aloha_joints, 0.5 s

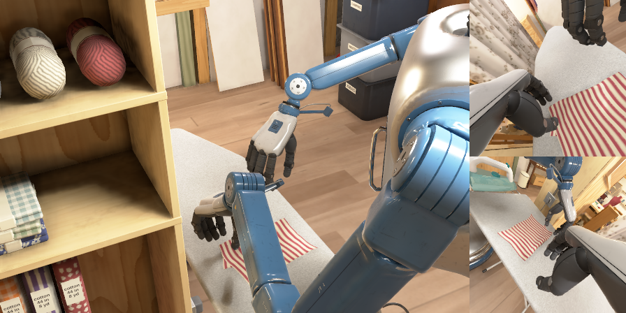R joints 12 74 -38 107 99 -47 -58, 529 -413 1002, -1 0 -100, 36 93 0, 60, tips 21 26 176, 30 107 178, 5 107 178, -18 107 173, -39 110 155. L joints 23 5 -56 95 6 -71 28, 606 -181 940, -1 0 -100, -85 52 1, 46, tips 21 -32 176, 30 -100 178, 6 -100 178, -18 -100 172, -40 -104 155. Torso joints 642. Camera 84 986 2028, 32 -78 -54, -93 -36 -5
[0.410, 0.084, -0.977, 1.656, 0.106, -1.233, 0.491, 0.34, 0.021, -0.032, 0.176, 0.030, -0.100, 0.178, 0.006, -0.100, 0.178, -0.018, -0.100, 0.172, -0.040, -0.104, 0.155, 0.213, 1.292, -0.664, 1.874, 1.730, -0.823, -1.010, 0.44, 0.021, 0.026, 0.176, 0.030, 0.107, 0.178, 0.005, 0.107, 0.178, -0.018, 0.107, 0.173, -0.039, 0.110, 0.155, 0.642]

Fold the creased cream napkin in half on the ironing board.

[0.404, 0.089, -0.991, 1.642, 0.081, -1.203, 0.521, 0.34, 0.021, -0.032, 0.176, 0.030, -0.100, 0.178, 0.006, -0.101, 0.178, -0.018, -0.101, 0.173, -0.039, -0.103, 0.155, 0.200, 1.310, -0.662, 1.881, 1.699, -0.767, -0.929, 0.44, 0.021, 0.026, 0.176, 0.030, 0.106, 0.178, 0.005, 0.107, 0.178, -0.018, 0.107, 0.173, -0.039, 0.110, 0.155, 0.642]
